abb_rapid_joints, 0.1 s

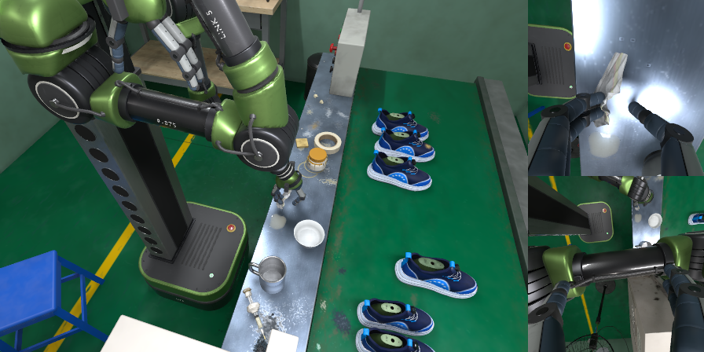R joints -1 77 130 -1 113 0, 262 -217 1399, 0 0 -100, 100 0 0, 126, tips 0 -75 146, 12 74 147, -12 74 147. L joints -32 -4 103 -22 -65 -145, 459 33 766, 1 0 -100, 100 0 1, 32, tips 0 26 145, 12 -23 146, -12 -23 146. Torso joints 606. Camera 573 -612 1680, -19 61 -77, 96 29 -1
T_ROB_R: MoveAbsJ [-0.9,77.2,130.2,-0.7,112.6,0.5], vmax, fine, tool0;
T_ROB_R: g_MoveTo 126.1;
T_ROB_R: Set_thumb [0.0,-74.8,145.6];
T_ROB_R: Set_index [11.5,73.6,146.7];
T_ROB_R: Set_middle [-11.5,73.6,146.7];
T_ROB_L: MoveAbsJ [-31.5,-3.7,103.0,-21.8,-64.7,-145.3], vmax, fine, tool0;
T_ROB_L: g_MoveTo 31.9;
T_ROB_L: Set_thumb [0.0,25.8,145.2];
T_ROB_L: Set_index [11.5,-23.1,145.8];
T_ROB_L: Set_middle [-11.5,-23.3,145.6];
Set_torso [605.7];

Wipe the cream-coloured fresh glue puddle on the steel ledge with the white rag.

T_ROB_L: MoveAbsJ [-31.5,-3.8,102.5,-21.9,-64.3,-145.1], vmax, fine, tool0;
T_ROB_L: g_MoveTo 43.8;
T_ROB_L: Set_thumb [0.0,30.1,146.1];
T_ROB_L: Set_index [11.5,-29.9,147.2];
T_ROB_L: Set_middle [-11.5,-30.4,147.0];
